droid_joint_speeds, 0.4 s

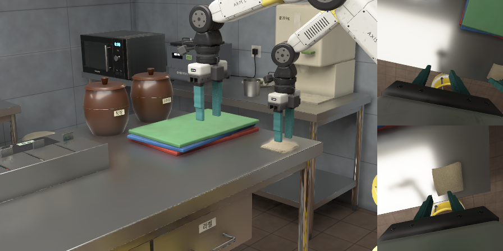R joints -16 42 -3 91 -9 50 20, 640 -23 914, 0 0 -100, 0 -100 0, 44. L joints 4 35 -7 73 -5 70 -9, 679 282 1041, 0 0 -100, 0 -100 0, 56. Camera -313 1351 1415, 68 -68 -27, -71 -70 -2

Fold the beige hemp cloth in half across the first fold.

[-0.12, -0.12, 0.02, -0.21, 0.02, 0.34, 0.07, 0.45, 0.00, 0.00, 0.00, 0.00, 0.00, 0.00, 0.00, 0.49]
